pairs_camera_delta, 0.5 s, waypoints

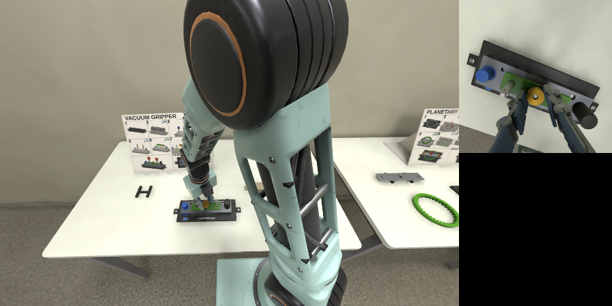R -98 202 644, 0 70 71, 78 -45 44, 29. Base. Camera 676, 0 -70 -71

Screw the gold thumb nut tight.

position x=+0 y=+0 z=+0 rotation rx=-0.1 ry=-0.1 rz=-0.1 grip=+15 | base forward=+0 left=+0 turn_left=+0.0
